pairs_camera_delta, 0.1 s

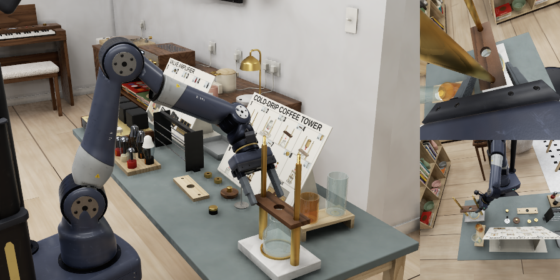R 141 142 1315, 35 89 -30, -88 20 -44, 70. Base. Camera 762, -2 -93 -36

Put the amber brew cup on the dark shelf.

position x=-3 y=-4 z=+5 rotation rx=+0.0 ry=-0.2 rz=-0.1 | base forward=+0 left=+0 turn_left=+0.0
